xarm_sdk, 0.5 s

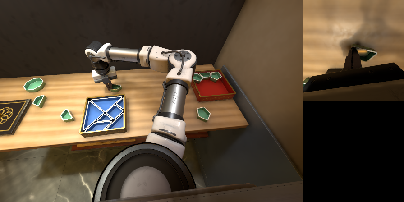R 740 176 23, 0 0 -100, 21 -98 0, 3. Base. Head -6 54. Camera 243 -8 547, 59 -6 -81, -10 -99 0
arm.set_servo_cartesian([739.8, 176.3, 22.6, -179.8, 0.0, 12.4])
arm.set_gripper_position(24)
base.move(0.0, 0.0, 0.0)
head.move(-6.0, 54.0)

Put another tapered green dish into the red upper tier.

arm.set_servo_cartesian([738.7, 174.6, 45.2, -179.8, 0.0, 12.3])
arm.set_gripper_position(3)
